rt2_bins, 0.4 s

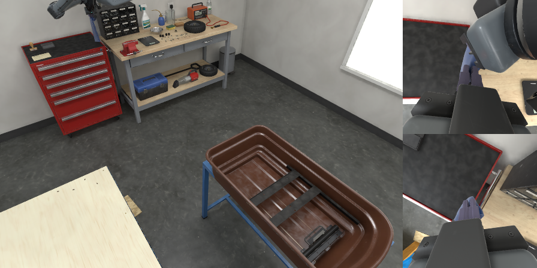R 529 -92 1214, 39 12 -91, 29 -96 0, 3. L 463 -55 1227, 59 -33 -74, -48 -88 0, 7. Base. Camera -1779 1496 2049, 40 -62 -68, -84 -55 0

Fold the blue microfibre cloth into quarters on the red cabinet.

0 120 85 129 128 128 128 252 121 86 130 128 128 128 239 128 128 128
